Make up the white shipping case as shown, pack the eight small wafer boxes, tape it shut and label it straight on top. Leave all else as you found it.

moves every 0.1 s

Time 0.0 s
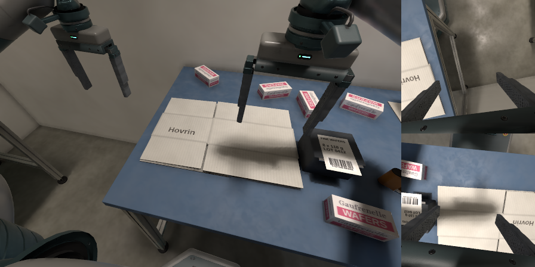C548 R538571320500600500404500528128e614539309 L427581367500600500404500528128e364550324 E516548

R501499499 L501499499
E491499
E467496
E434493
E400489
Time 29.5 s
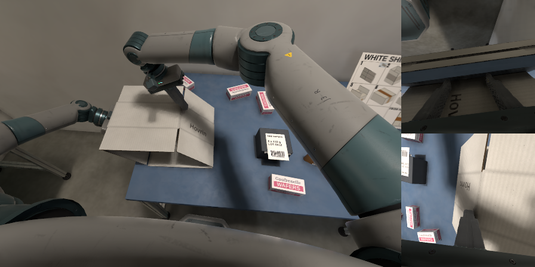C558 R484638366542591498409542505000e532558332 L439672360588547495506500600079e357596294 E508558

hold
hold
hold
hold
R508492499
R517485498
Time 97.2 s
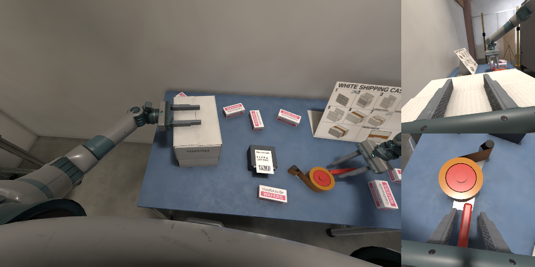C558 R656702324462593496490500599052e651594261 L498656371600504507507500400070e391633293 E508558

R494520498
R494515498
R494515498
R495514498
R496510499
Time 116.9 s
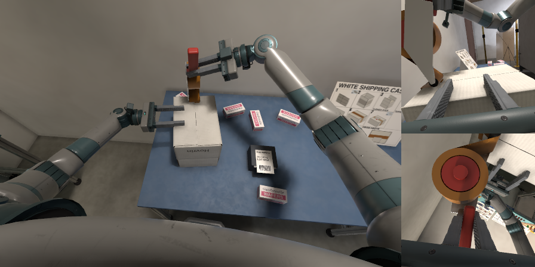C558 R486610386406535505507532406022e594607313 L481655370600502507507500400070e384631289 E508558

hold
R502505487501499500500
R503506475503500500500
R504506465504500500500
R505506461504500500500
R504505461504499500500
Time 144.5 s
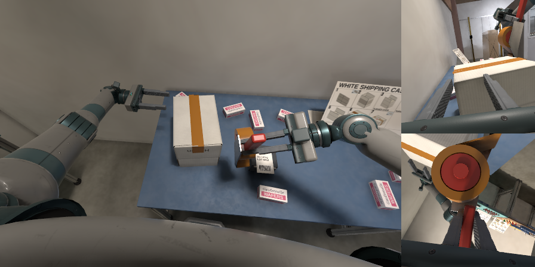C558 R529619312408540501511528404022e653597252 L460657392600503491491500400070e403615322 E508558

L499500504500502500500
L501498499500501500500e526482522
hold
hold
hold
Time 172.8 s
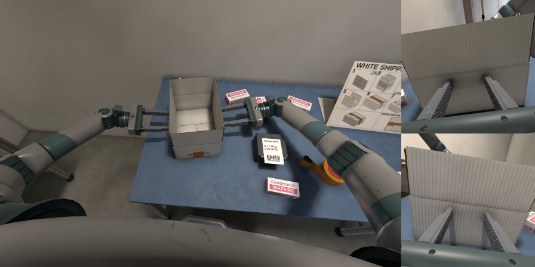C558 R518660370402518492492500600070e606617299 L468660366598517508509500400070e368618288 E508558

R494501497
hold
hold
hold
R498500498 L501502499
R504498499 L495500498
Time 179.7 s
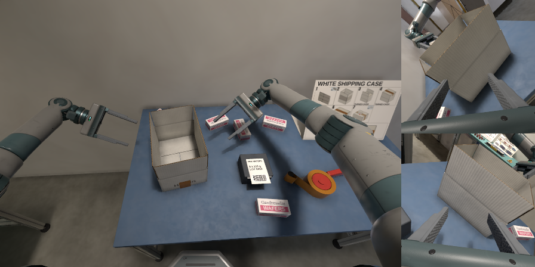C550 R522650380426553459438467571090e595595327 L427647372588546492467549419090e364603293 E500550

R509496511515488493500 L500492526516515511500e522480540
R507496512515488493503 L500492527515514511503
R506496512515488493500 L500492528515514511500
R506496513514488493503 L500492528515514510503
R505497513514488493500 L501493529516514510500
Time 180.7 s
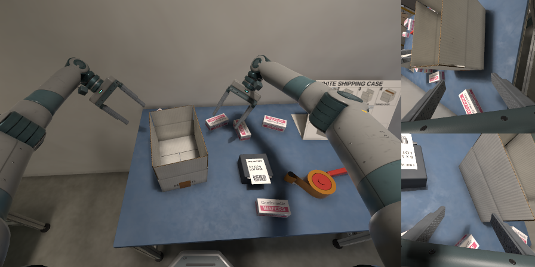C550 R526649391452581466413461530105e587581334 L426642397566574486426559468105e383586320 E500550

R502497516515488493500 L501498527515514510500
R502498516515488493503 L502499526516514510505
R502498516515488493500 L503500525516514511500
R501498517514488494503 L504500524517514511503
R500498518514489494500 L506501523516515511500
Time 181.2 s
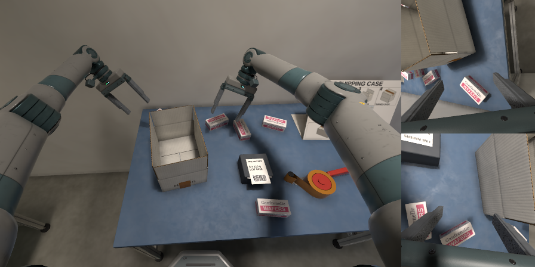C550 R526648399465591477406466506114e584577336 L427643408552585492414552497113e393580328 E500550

R500499518514489494500 L509501522516515510503
R499498519514489493500 L513501521516514510500
R498497519514488493506 L516501521516514510503
R496497519515488493500e487489505 L519501520516514510500
R495497519515488493500 L521501520516514510503
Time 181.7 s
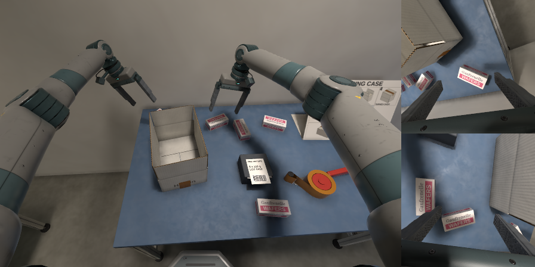C550 R526648406476596489404474487120e580573338 L431644417540592501411538523119e398578331 E500550

R496498520515488494500 L523502519516514510500
R495498520515489494505 L525503518516514510503e513499506
R494499520514488494500 L527504517515514510500
R493498521514489493503 L528504517516514510503
R492497521514488493500 L530504516516514509500
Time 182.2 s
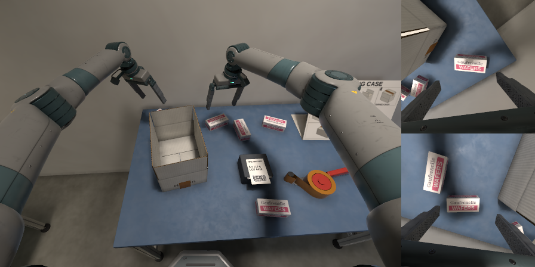C550 R523648416486599507407490464128e577570339 L442646426526595517414515550128e402578332 E500550

R491497520514489494500 L529504515515513509500
R493497514510492496500 L521503510511510506500
L512501505
hold
hold
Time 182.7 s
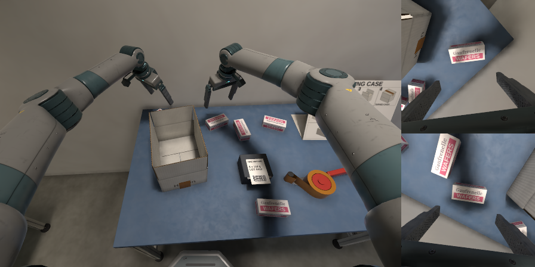C550 R520647422491598518411500454128e575570340 L449647431521594527421500561128e404580332 E500550

hold
hold
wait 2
R500504498e494505501 L501503498e507504503
R500512498e494513501 L501511498e507512503
R500522499e493522501 L501521499e508520503
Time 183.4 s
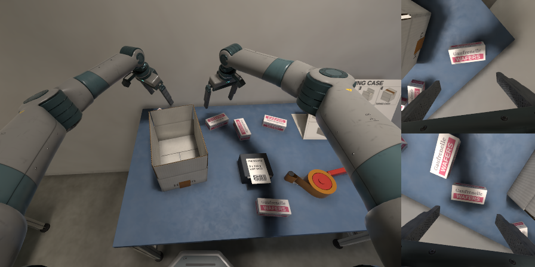C550 R520648422491598519411500454128e575569340 L449648431522594527421501561128e404579333 E500550

R501529499e493530500 L500529499e508527503
R501529499e493531500 L500529499e508528502
R500525498e494528500 L500526498e507526502
R500521498e495524501 L500521498e506523502
R500520498e495524501 L500520498e506523503
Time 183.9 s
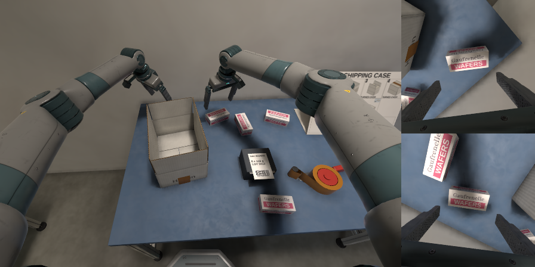C550 R520649422490598518411500454128e575570339 L449649431522594527421501561128e405581332 E500550

R501516499e496522501 L500516498e505522503
hold
R501503499
hold
hold
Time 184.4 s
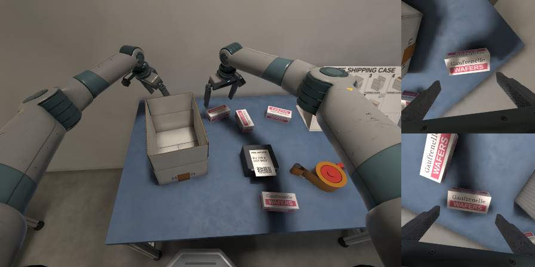C550 R520647422490598519411500454128e575569340 L449647431522594527421501561128e404580332 E500550

hold
hold
R500518498 L498518498500501501500
R501535498 L495535498
R502547498 L495548498500501501500
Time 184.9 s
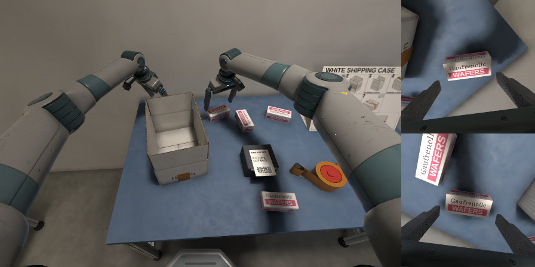C550 R521652422491598518411500454128e574572340 L448652431521594527421500562128e405582332 E500550

R502546500 L497546499
R502537499 L499536498
R502526498501501500500 L499524498
R500514497 L499513497
L500505498
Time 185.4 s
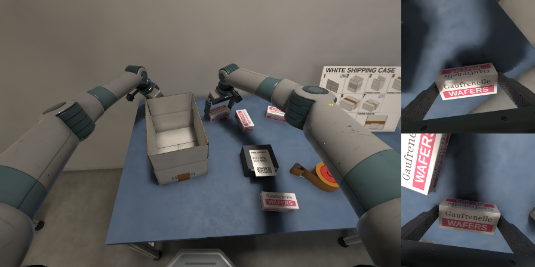C550 R521667422490598519411500455128e570581338 L447667431521594527422500562128e410589331 E500550

hold
R501499499500500500484 L501499499500500500483
hold
hold
hold
R500499498500500500494
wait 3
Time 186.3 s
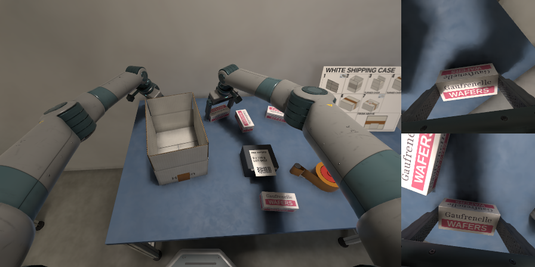C550 R521667422491598519411500455117e570581338 L447667431521594527422500562116e410589331 E500550

hold
L500497497
hold
hold
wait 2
R500484498 L500478498
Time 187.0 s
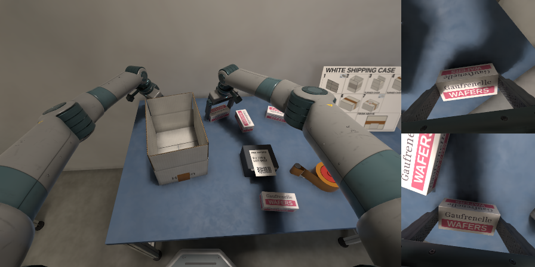C550 R521667422491598519411500455117e570581338 L447667431521594526422500562116e410589331 E500550

R500470498e504484504 L499458498
R500457499 L499441499500499500500e485472505
R501453498 L500436498500496500500
R502454497500501500500 L502436496500491500500
R502454496500502500500 L503437494500487500500
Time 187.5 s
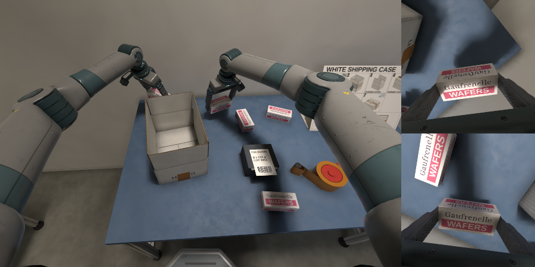C550 R521650422491598519410500456117e575572339 L447643430519594528418499557116e402579332 E500550

R502456494500503500500e507476502 L504438490499484500500
R502456492500504500500 L503439487499483500500
R502457488500505501500 L503439484500481500500
R503458485500505500500 L503442480500480500500
R505459484500506500500 L508447474500480500500
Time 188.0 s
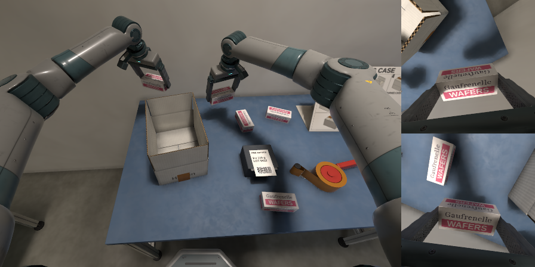C550 R522636419492598520408500461117e581563339 L448622426512594532407499536116e396569331 E500550

R505459483499505500500 L514452468500481500500
R506461481499506500500e515478497 L519460461499482500500
R506462478499506500500 L523465457499482500500e499486501
R508465473500506500500 L526475453499482500500
R507466470500506500500 L528482450499482500500
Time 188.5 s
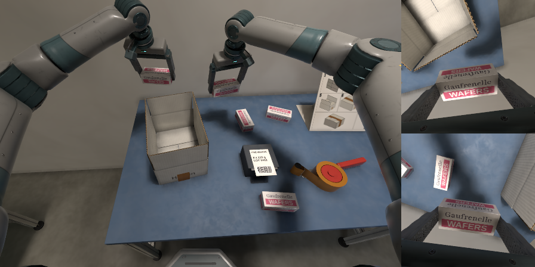C550 R524618410494598521405501470117e589552338 L457604409502594534400499507116e393562331 E500550

R508471467500505500500 L529494447499481500500
R508474465499505500500 L530502447499481500500
R508476464499505501500 L529509448499481500500e515508506
R508480464499505501500 L526513451499483500500e511499505
R505486473 L518511464499488500500
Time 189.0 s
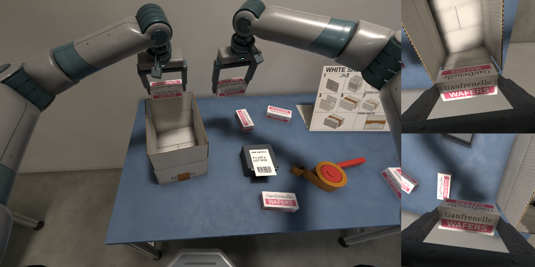C550 R527608396495598521403500477117e600547334 L468606389493594534402500481116e396563333 E500550

L510506479
hold
hold
hold
R500498498
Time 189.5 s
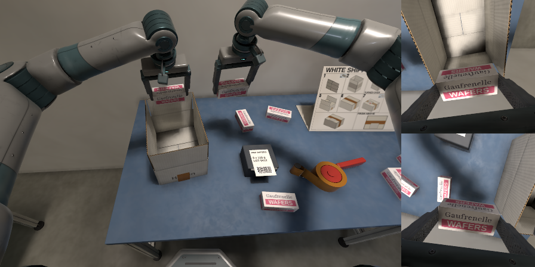C550 R528608394495598520403500477117e602546333 L469608386492594532403499477116e398562333 E500550

hold
L500501498
L500518499e498509498
L499538499
L499554499
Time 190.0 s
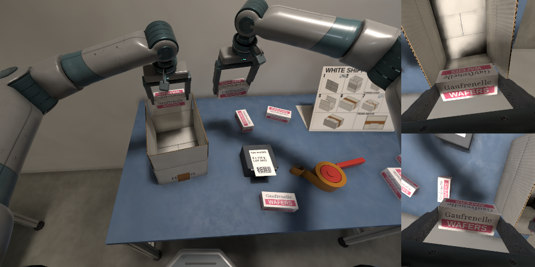C550 R528608394495598521403500477117e602546333 L469616386492594532403499477116e397565333 E500550

L500560498
R500499499 L500561498
L500560497e500533493
L501560497
L501559498
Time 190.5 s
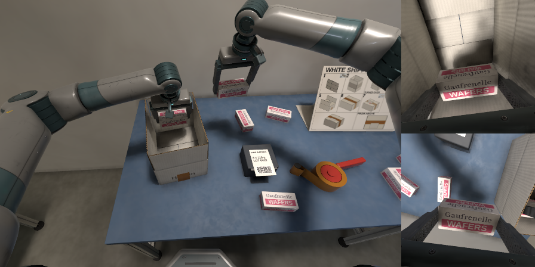C550 R528608394495598521403500477117e602546333 L469638385492594532403499477116e397579330 E500550

L501559499
L500557499e505530492
L500548499
L500535499
L500522499
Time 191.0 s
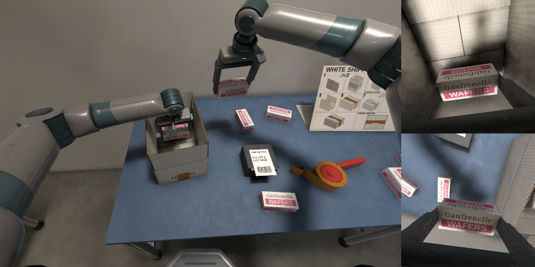C550 R528607394495598521403500477117e602546333 L469661385492594532403499477116e398590327 E500550

L500512499
hold
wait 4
L500499499
L499499500
hold
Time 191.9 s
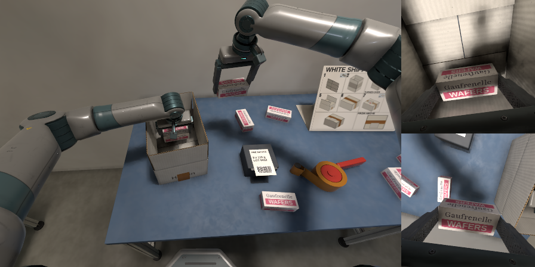C550 R528607394495598521403500477117e602546333 L469664386492594532403499477116e399592326 E500550

hold
hold
L500499499500500500515
hold
hold
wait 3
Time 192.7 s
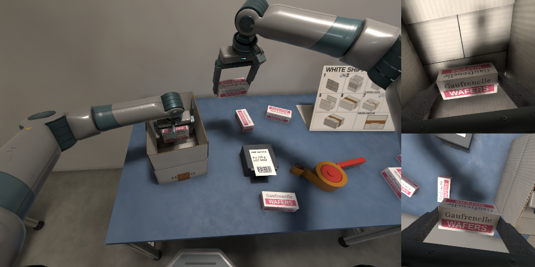C550 R528607394495598521403500477117e602546333 L469664386492594532403499477128e399592326 E500550

L500477498
L500455498e495477507
L499437498
L499433498
L499432499500500500500
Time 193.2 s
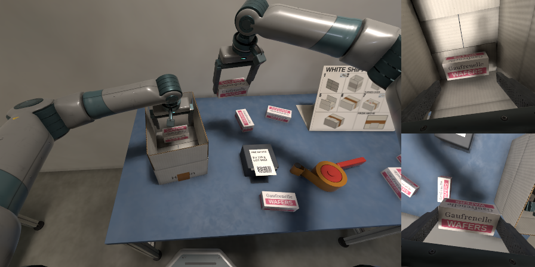C550 R528607394495598521403500477117e602546333 L469645385492594533403500477128e397584329 E500550

L500432500e499464509
L500433500
L501435499
L499439497500503500500
L495443495499507500500
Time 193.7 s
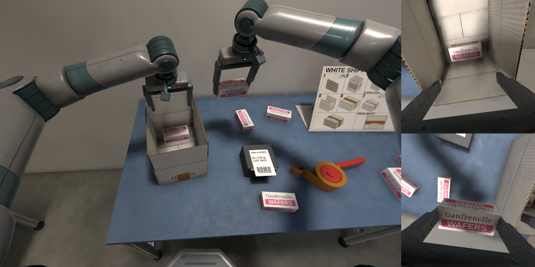C550 R528608394495598521403500477117e602546333 L469619385493594533402500479128e396570332 E500550

L485452489499513501500e480471495
L475462483498518501500
L464472476498522501500
L458480471498523501500
L457487469498524501500
